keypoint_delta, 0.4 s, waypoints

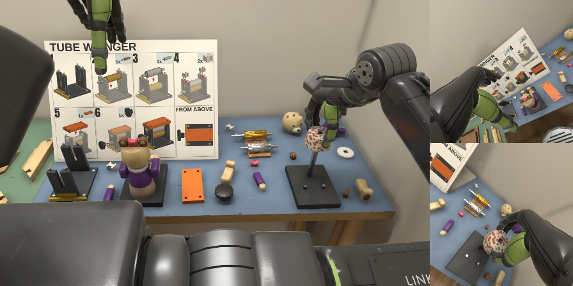R 225 402 541, 0 100 -1, -17 1 99, 46, tips 15 14 124, 24 74 125, 6 75 125, -10 43 56, -22 42 51. L -158 185 459, 0 100 0, 4 0 -100, 96, tips 15 12 123, 21 -106 124, 4 -106 125, -13 -107 122, -28 -104 102. Camera 546, 0 62 78, 100 0 0

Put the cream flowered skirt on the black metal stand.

R501508500498500515502500487t501523496i499489498m500489497r500500500l501499501 L500500500
